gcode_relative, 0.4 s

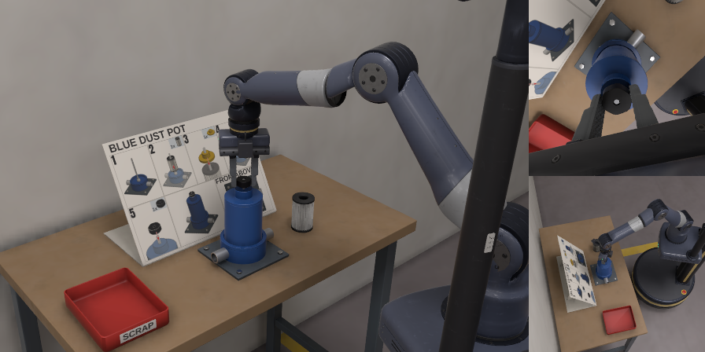R 532 343 203, 0 0 -100, -19 -98 0, 34. Camera -720 712 866, 85 -28 -45, -31 -95 2

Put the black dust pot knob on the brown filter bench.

G91 G1 X-0.1 Y-0.7 Z0.0 A0.1 B0.0 C27.5 S0.3
